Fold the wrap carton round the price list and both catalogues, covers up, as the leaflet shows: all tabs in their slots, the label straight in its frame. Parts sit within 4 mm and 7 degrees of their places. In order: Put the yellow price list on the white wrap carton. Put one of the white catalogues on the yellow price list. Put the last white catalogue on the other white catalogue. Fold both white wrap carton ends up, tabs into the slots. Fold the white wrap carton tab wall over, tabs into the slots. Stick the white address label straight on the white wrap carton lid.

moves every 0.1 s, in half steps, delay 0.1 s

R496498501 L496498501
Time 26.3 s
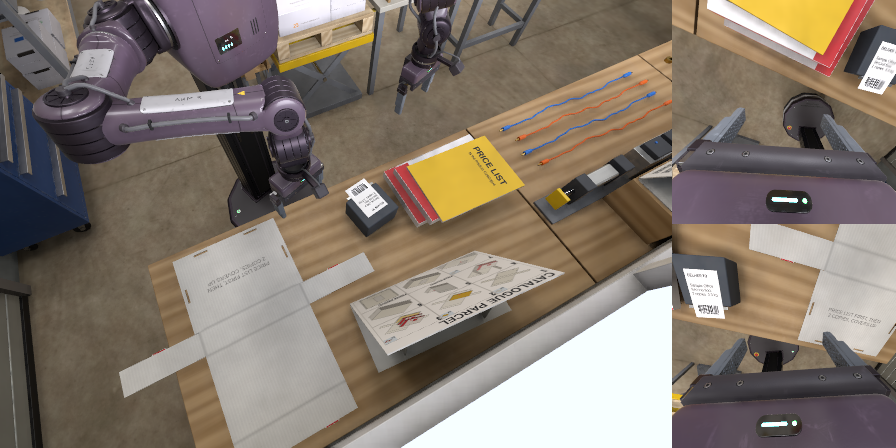C566 R481669343500600500430500429110e409589332 L557667422500600500430500429110e544587494

B502503498
B507510492
B515519485
B522528478
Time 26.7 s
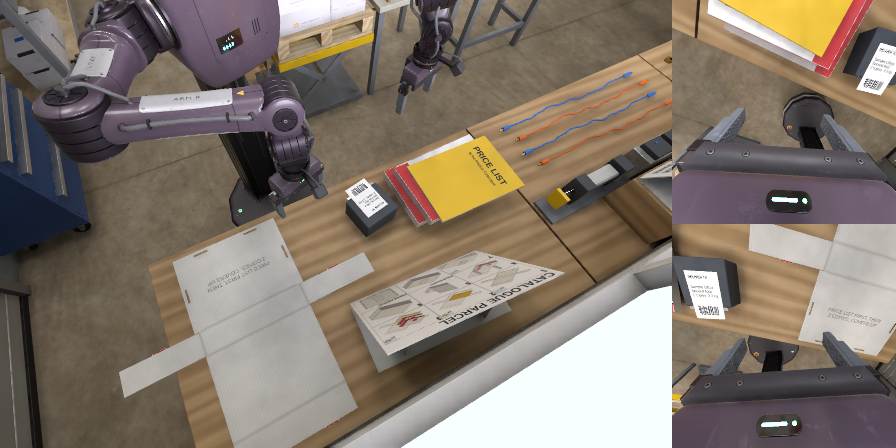C566 R481669343500600500429500430110e410589332 L558666421500600500428500430110e547587493

B528536472
B533542467
L503500503 B537546464
B539548461
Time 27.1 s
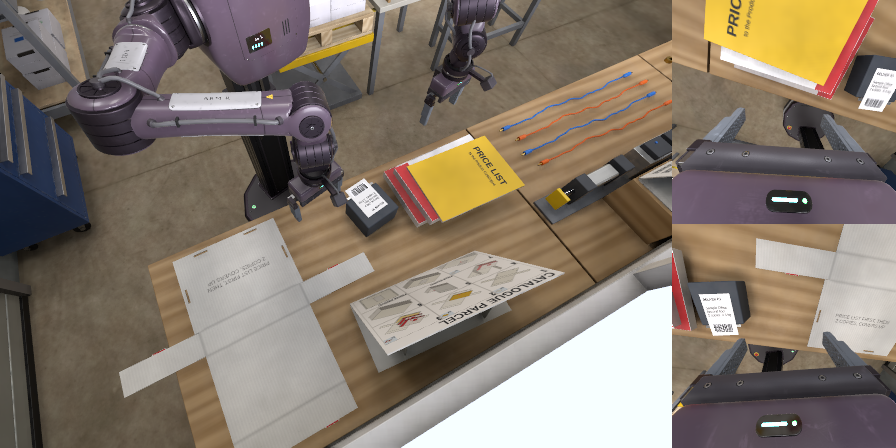C566 R493669340500600500422500437110e420589336 L577667410500600500422500437110e568587484

R496498501 B539549460
B539548461
B536544464
B532540468
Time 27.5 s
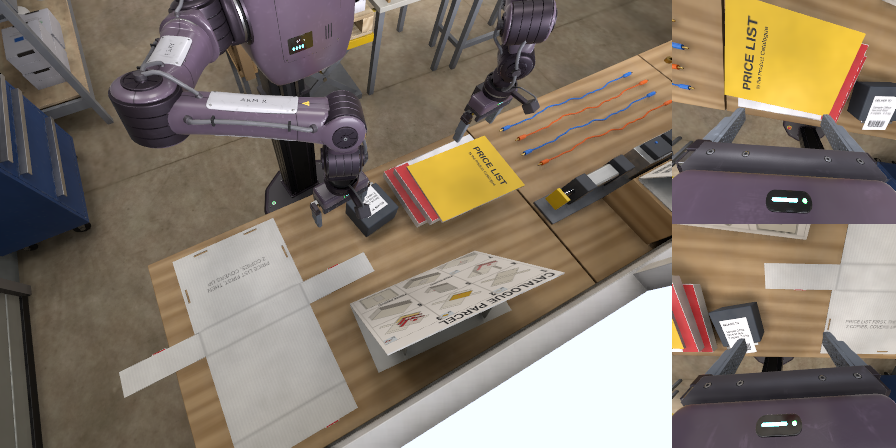C566 R507669334500600500415500447110e432589339 L599667394500600500415500447110e599587469

B527534473
B521526479
B513518486
B506509493
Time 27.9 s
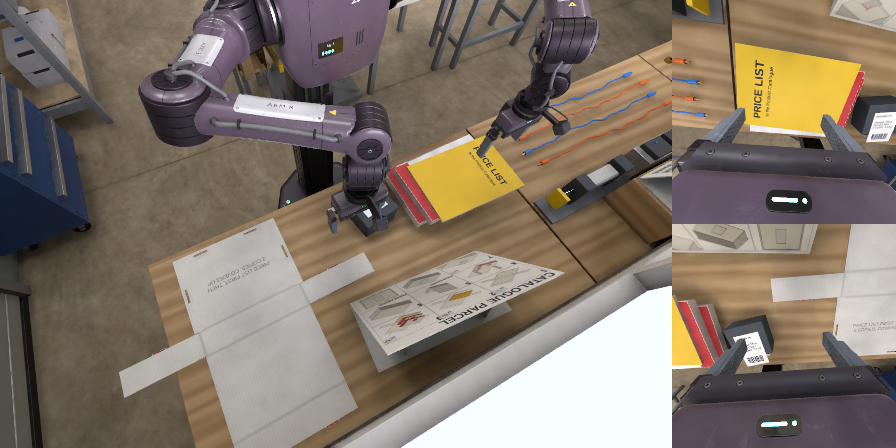C566 R515669329500600500411500454110e442589341 L612667381500600500411500454110e621587454

hold
hold
hold
hold
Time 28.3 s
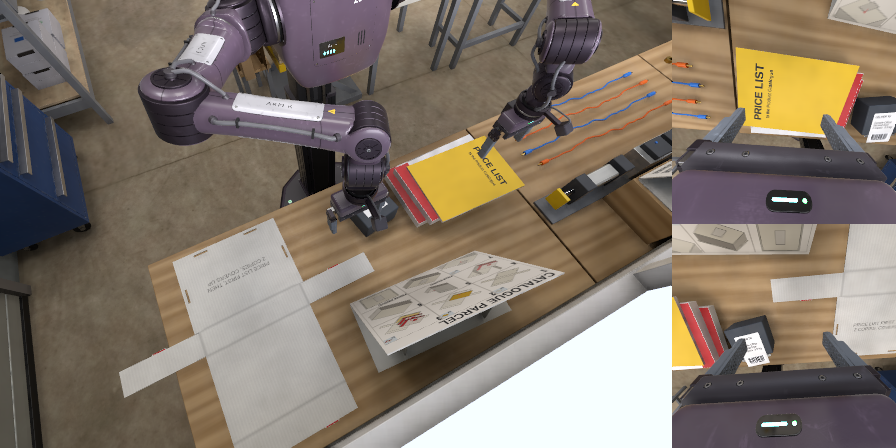C566 R514669329500600500411500454110e443589341 L611666381500600500411500454110e622587453

hold
hold
hold
hold
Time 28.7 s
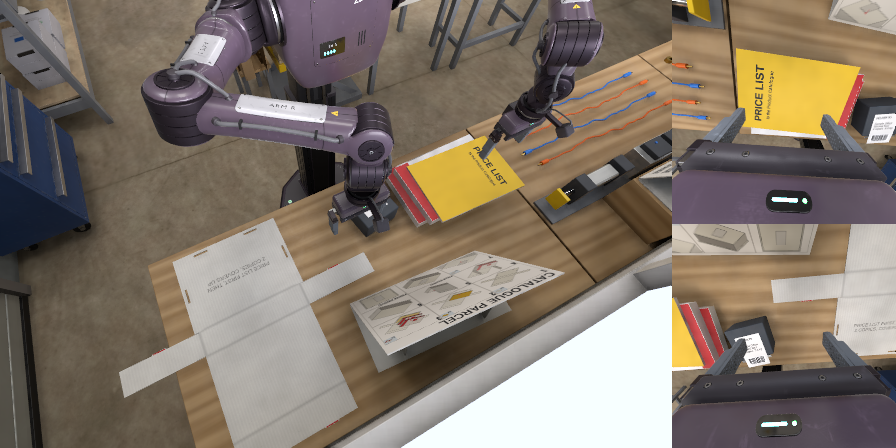C566 R515669329500600500411500454110e443589341 L612667381500600500411500454110e621587453

hold
R504502507500494500500 L501502504500506500500
R513508511500486500500e519492502 L508508506500514500500e500494498
R523512517500480498500e525482502 L513512511500522500500e497488503
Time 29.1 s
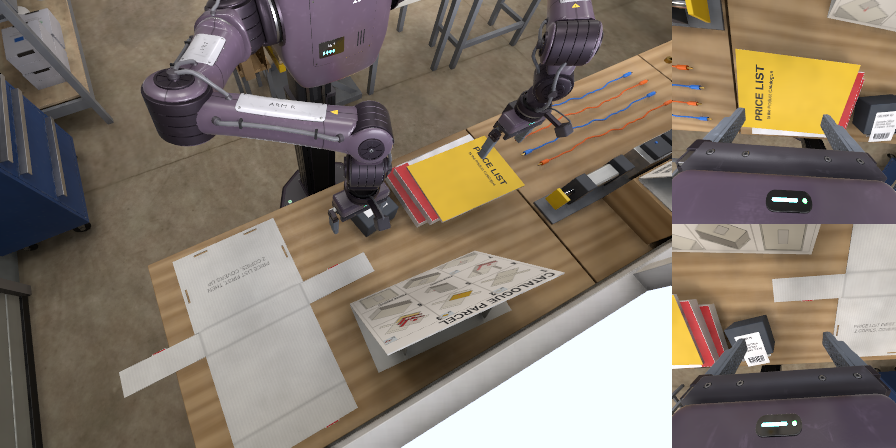C566 R516670330500600500413500451110e444589341 L612667381500600500410500457110e622587453

R528514522500476498500e532480505 L515514513498528500500e498486507
R529514524500474498500e536480506 L516516515498530500500e498488507
R529514526500472498500e539480507 L516516515498528500500e499496506
R529514524500472498500e539482507 L516516515498528500500
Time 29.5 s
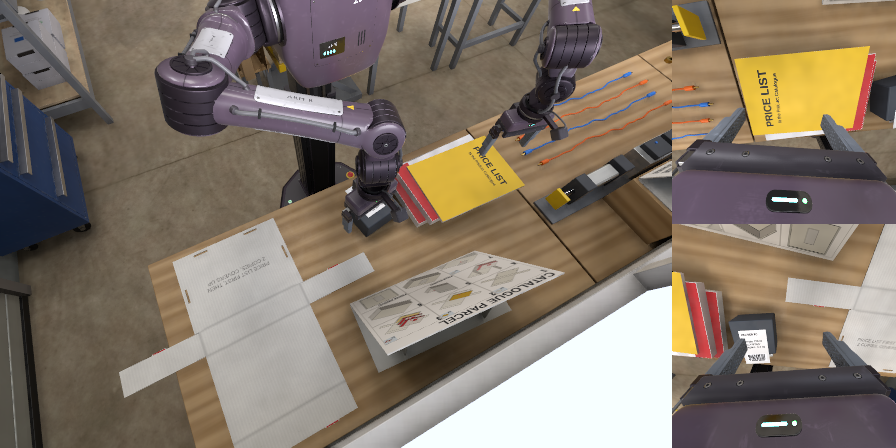C566 R522673334501600500424501436110e450584342 L616671384499600499403499477110e621584456

R528516522500472498500e538490505 L517516512500530498500
R528516522500472498500 L517516512500530498500
R527516524500472498500 L515516513498530500500
R527516526500472498500 L516516515498530500500
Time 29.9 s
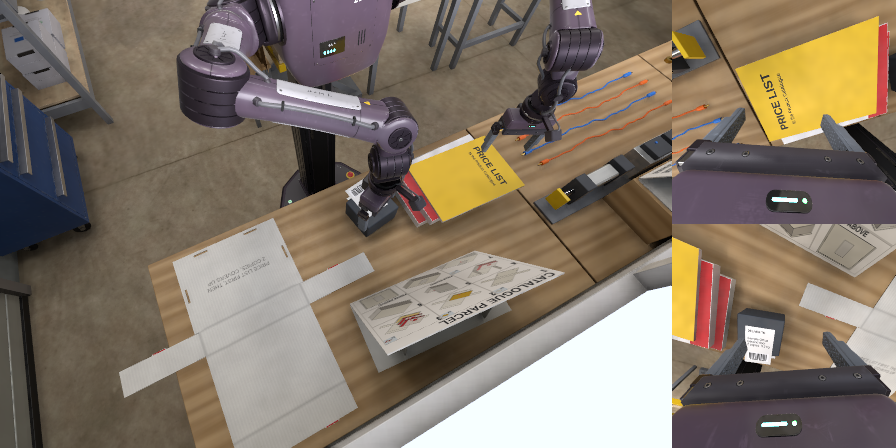C566 R529677339502600500440501420110e457582343 L621675386499600499400499500110e622585458

R529516526500472498500 L516516515500528500500
R529516524500474498500 L515516513500528500500
R528514522500474498500 L515516513498530500500
R526514522500472498500 L515516513498530499500
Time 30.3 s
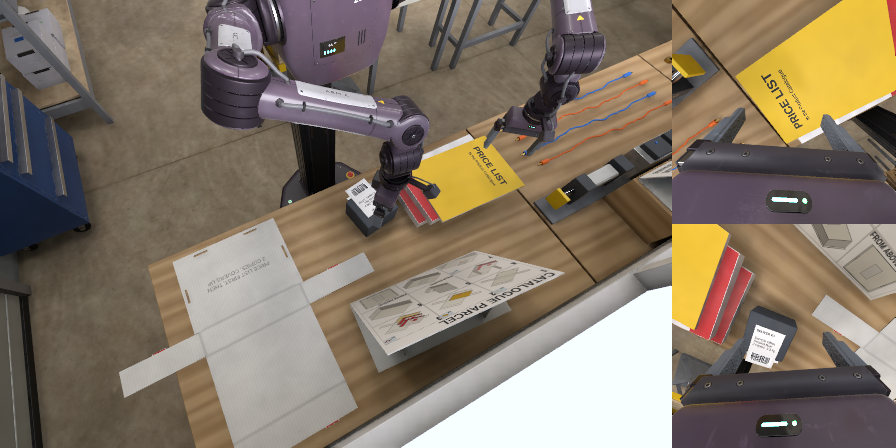C566 R536681345503600500458501409110e464583343 L625679389498600498403498523110e622587461

R527516524498472499500 L516514515498530499500
R529516524498472499500 L516514515500528500500
R529514524500472500500 L516516515500528500500
R529514524500474500500 L515516513498530500500e502514501
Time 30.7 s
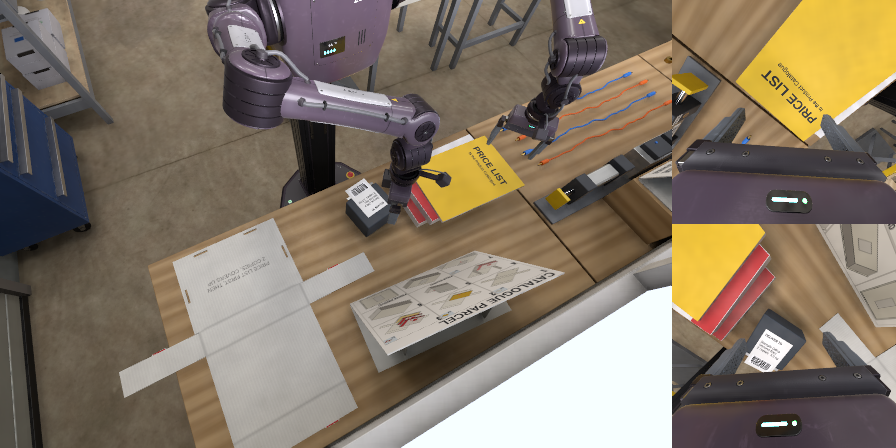C566 R543684350503600500479501402110e472585345 L629683392498600498411499545110e623589463

R529514524500474498500 L515516513498530500500e503518503
R529514524500472498500 L517516512500530500500e503514503
R527514524500472498500 L517514512500530498500
R527516524500472498500 L516516515500528498500
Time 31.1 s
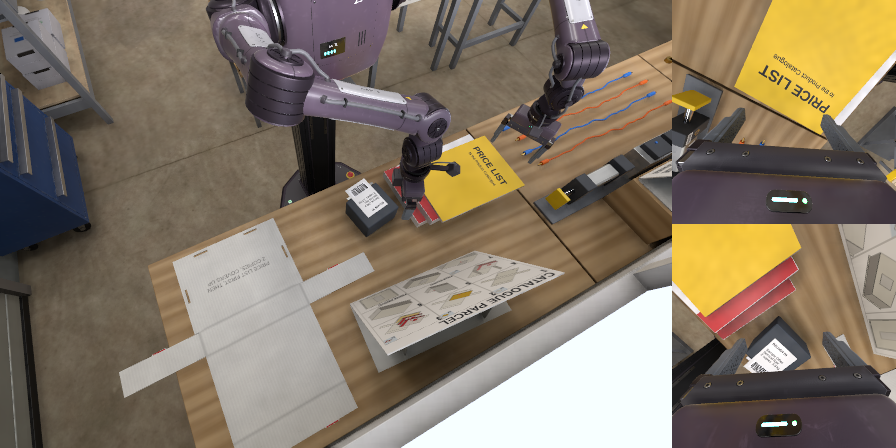C566 R550688355503600501500501400110e479586347 L633687395497600498424499565110e624592465

R527516524500472498500 L516516515498528500500
R529516524500474498500 L515516513498530500500e503516503
R529514524500474498500 L515514513498530500500e504524499
R527514524500472498500 L516516515500528500500
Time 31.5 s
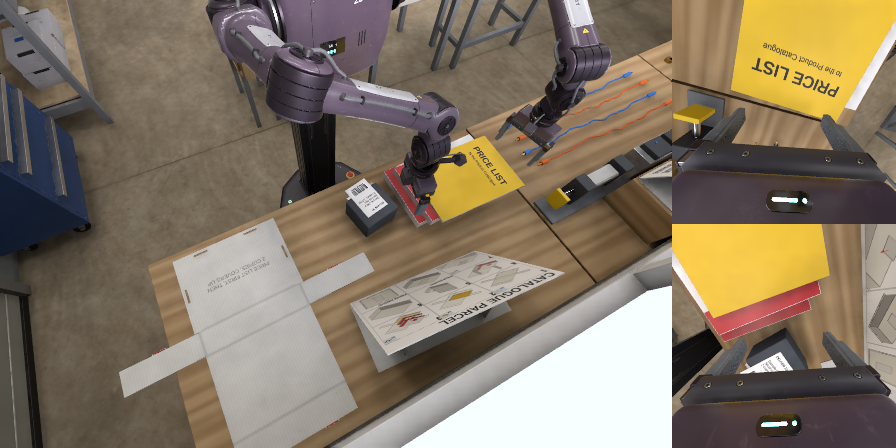C566 R557692360504600501521500402110e487588351 L638691397496600497441500581110e624595467

R526514522500472498500 L516516515500528498500
R519512518500478498500 L511512510498524499500
R514508513500486498500 L506506507498516500500
L501502506500508500500
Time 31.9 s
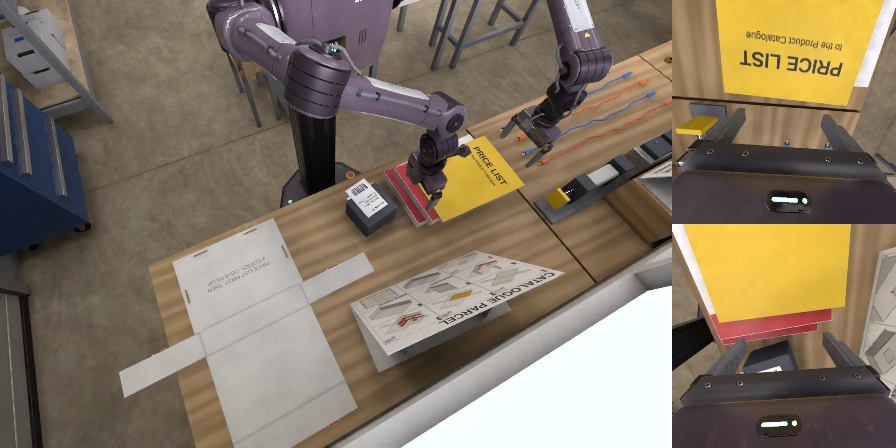C566 R563695364505600502539500408110e493590354 L641695400495600497457500590110e624597468

R499498502500498500500
hold
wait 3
L496496501
R494498501 L494494501
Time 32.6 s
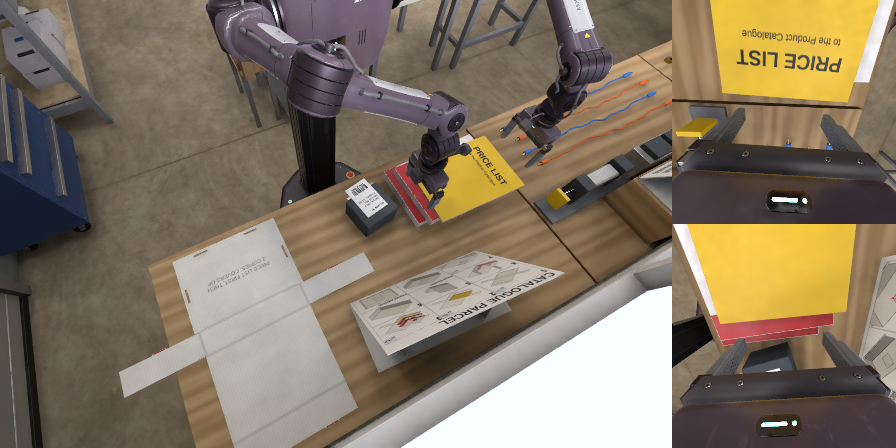C566 R564695365505600502541500409110e494590355 L642695400495600498459500591110e624597468

hold
hold
hold
R499502502 L497504503
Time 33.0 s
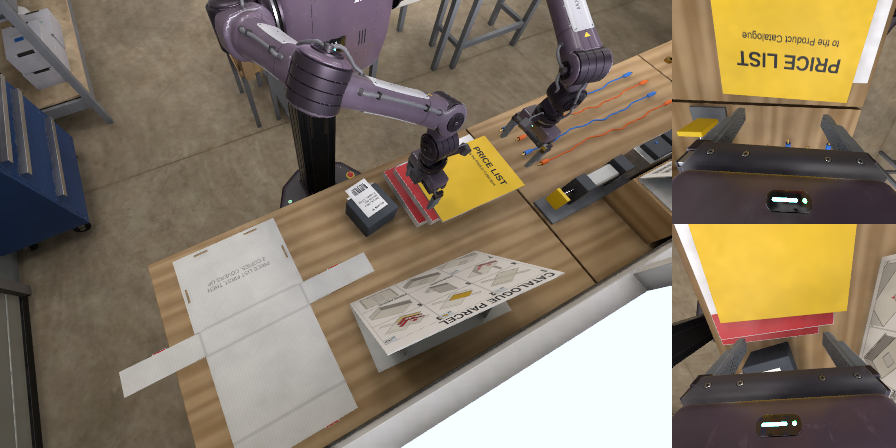C566 R563695365505600502541500409110e494590355 L641695400495600498459500591110e624597468

R501508504 L497510503
R501516504 L497514503
R499520506 L494518501e502518489
R499522506 L494520501
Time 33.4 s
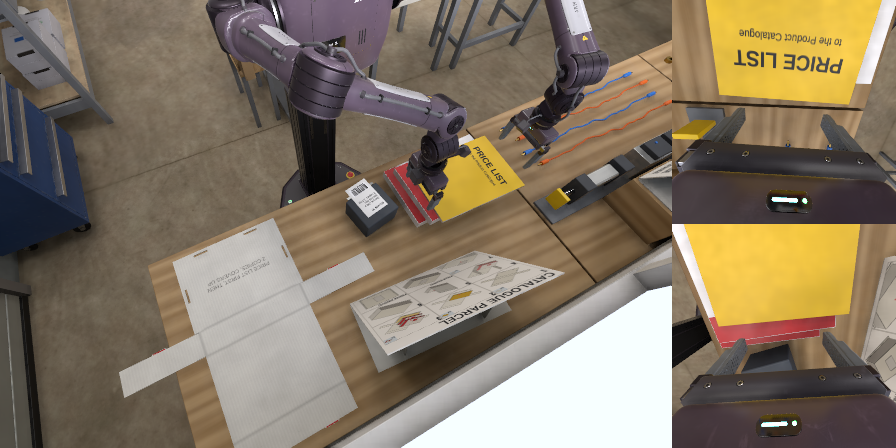C566 R564698365505600502541500409110e495591355 L641698400495600498459500591110e624598468

R501522504 L495522503
R501522504500498500500 L495520503
R501520504 L494518501500498500500
R503516503500500498500 L494514499
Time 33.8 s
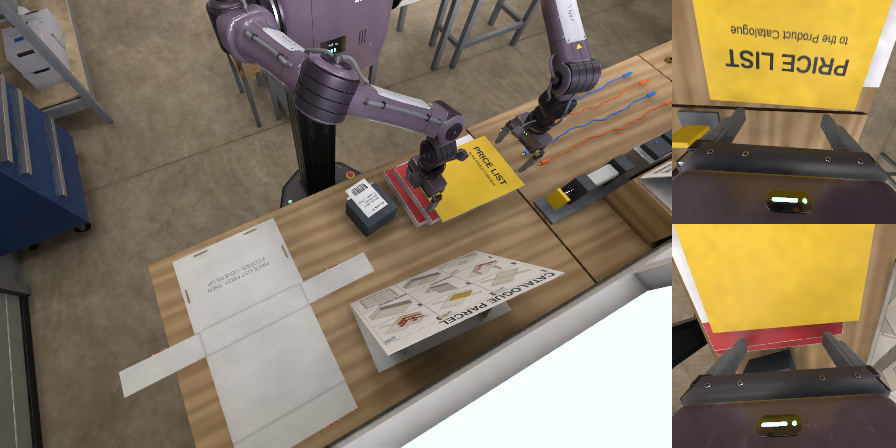C566 R565703366504600502542500409110e497595356 L641703401495600498459500591110e625601467

R501512504 L494510499
hold
hold
L496498501
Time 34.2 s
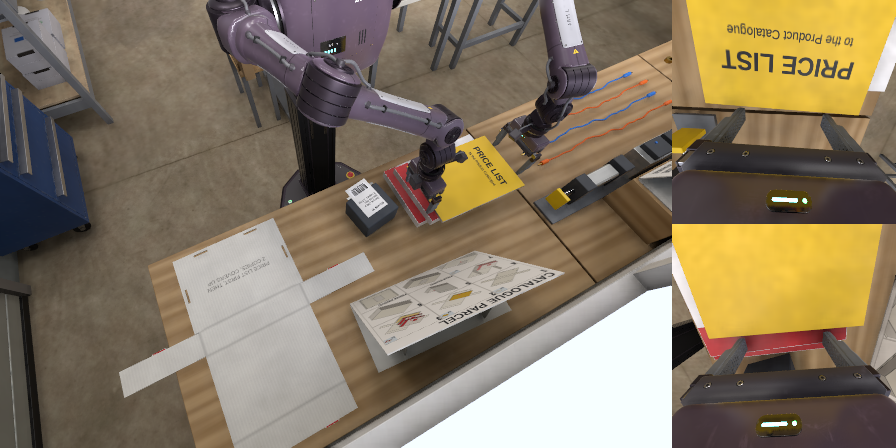C566 R566705367505600502541500409110e498597357 L640705400495600498458500591110e625601466

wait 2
R498500500
R500498502 L496498501
R503498503 L494498499
R503498503
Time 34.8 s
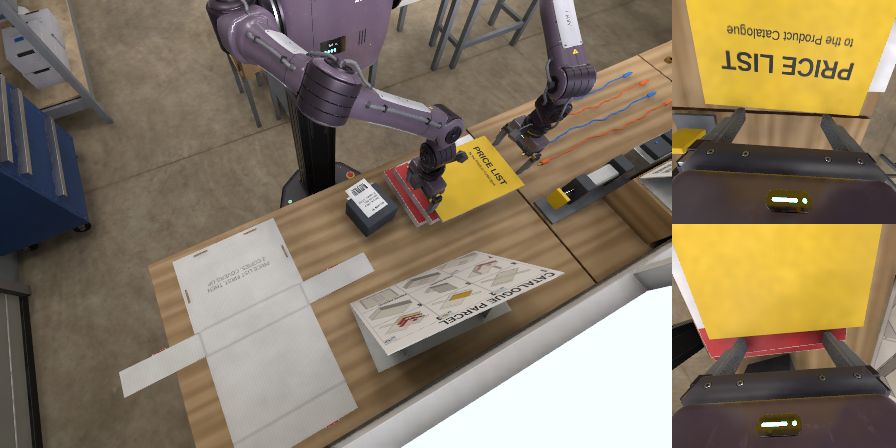C566 R566705367505600502541500409110e498597357 L640705400495600498458500591110e625602466

R501498504 L494496499
R500498502
hold
hold
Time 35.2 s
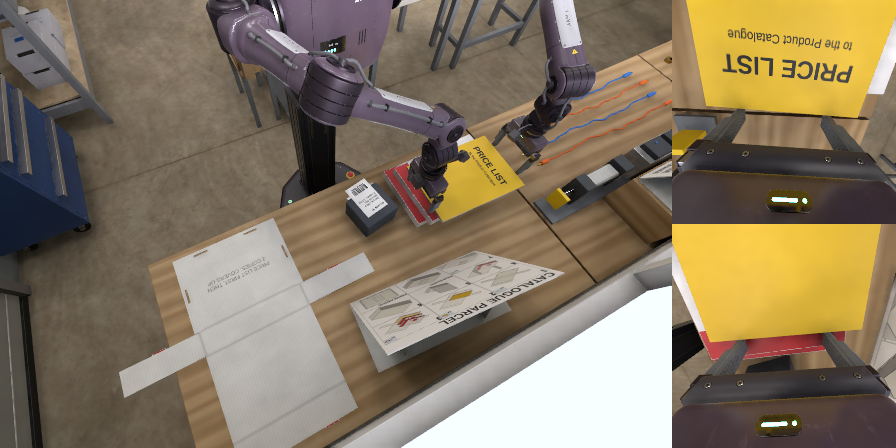C566 R567705367505600502541500409110e499597357 L639705400495600498459500591110e625601466

hold
R501500504 L494498501
R503500505 L489498498
R508498508 L485498498
L484498496
